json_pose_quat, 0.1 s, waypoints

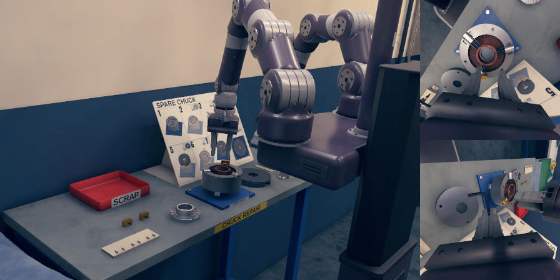R 389 -163 144, -2 71 -71, -1 71 71, 5. L 409 -4 134, 0 1 -100, 82 57 0, 37. Base. Camera -486 1050 616, 64 -71 -30, -73 -68 7
{"right": {"position": [0.389, -0.163, 0.144], "rotation": [0.005, 0.010, -0.924, -0.382], "gripper": 0.005}, "left": {"position": [0.409, -0.004, 0.134], "rotation": [0.005, -0.463, -0.886, -0.005], "gripper": 0.037}, "base": [0.000, 0.000, 0.000]}

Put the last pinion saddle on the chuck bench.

{"right": {"position": [0.389, -0.162, 0.144], "rotation": [0.003, 0.010, -0.925, -0.380], "gripper": 0.000}, "left": {"position": [0.410, -0.030, 0.125], "rotation": [-0.002, -0.486, -0.874, 0.000]}}
